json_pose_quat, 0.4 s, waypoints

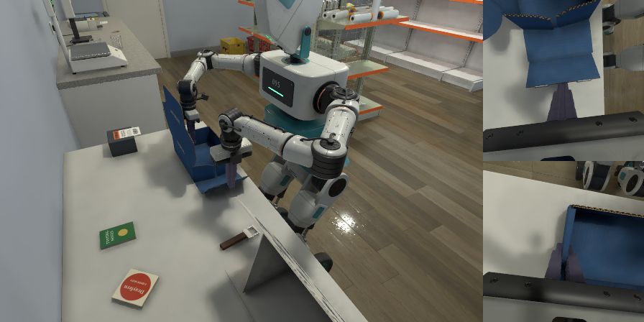R 410 -270 811, 1 -1 -100, 1 100 -1, 9. L 414 145 860, 0 -9 -100, -100 0 0, 0. Base. Camera 748 871 1522, -38 -72 -58, -88 47 -1
{"right": {"position": [0.410, -0.270, 0.811], "rotation": [0.004, 0.005, 1.000, -0.003], "gripper": 0.009}, "left": {"position": [0.414, 0.145, 0.860], "rotation": [0.032, 0.705, -0.707, 0.031], "gripper": 0.000}, "base": [0.000, 0.000, 0.000]}

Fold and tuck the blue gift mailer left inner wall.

{"right": {"position": [0.408, -0.267, 0.799], "rotation": [-0.002, 0.002, 1.000, 0.000], "gripper": 0.000}, "left": {"position": [0.415, 0.142, 0.857], "rotation": [0.047, 0.702, -0.709, 0.040]}}
